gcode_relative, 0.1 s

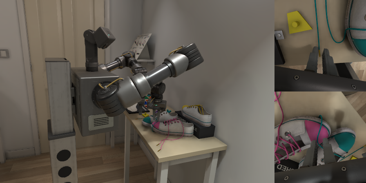R 426 -62 84, 14 15 -98, -72 69 0, 14. L 417 130 50, 0 0 -100, -44 -90 0, 12. Base. Camera -154 -898 507, 45 86 -25, 89 -46 4

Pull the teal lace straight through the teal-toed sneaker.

T1 G91 G1 X0.4 Y-0.9 Z1.4
